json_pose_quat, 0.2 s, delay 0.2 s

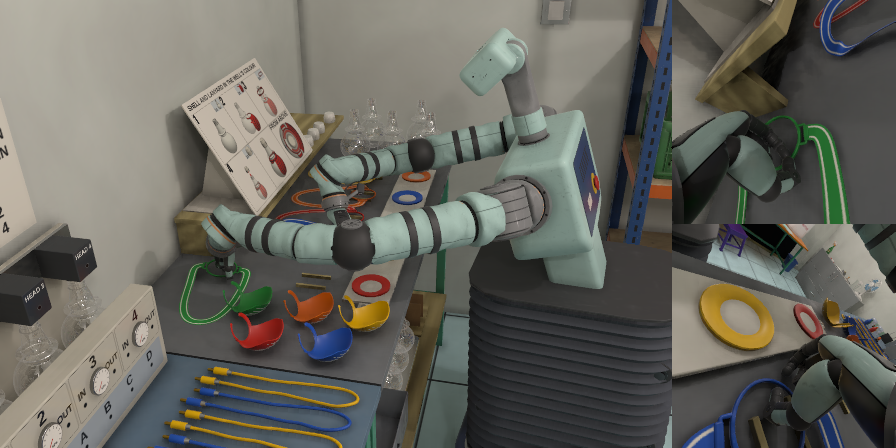R 490 170 799, 0 1 -100, -63 78 1, 9, tips 14 24 91, 15 55 92, 5 36 62. L 714 350 805, 0 0 -100, -75 66 0, 0, tips 15 -32 91, 16 -43 91, 5 -37 54. Base. Camera -48 1399 1596, 37 -80 -47, -92 -40 -5
{"right": {"position": [0.490, 0.170, 0.799], "rotation": [0.001, -0.334, 0.943, 0.003], "gripper": 0.009, "thumb": [0.014, 0.024, 0.091], "index": [0.015, 0.055, 0.092], "middle": [0.005, 0.036, 0.062]}, "left": {"position": [0.714, 0.350, 0.805], "rotation": [0.001, -0.414, 0.910, -0.001], "gripper": 0.000, "thumb": [0.015, -0.032, 0.091], "index": [0.016, -0.043, 0.091], "middle": [0.005, -0.037, 0.054]}, "base": [0.000, 0.000, 0.000]}

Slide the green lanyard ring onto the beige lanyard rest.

{"right": {"gripper": 0.007, "thumb": [0.014, 0.026, 0.091], "index": [0.015, 0.052, 0.092]}, "left": {"position": [0.712, 0.350, 0.806], "rotation": [-0.001, -0.386, 0.922, -0.001], "gripper": 0.001, "thumb": [0.016, -0.038, 0.088], "index": [0.017, -0.037, 0.088], "middle": [0.005, -0.037, 0.053]}}
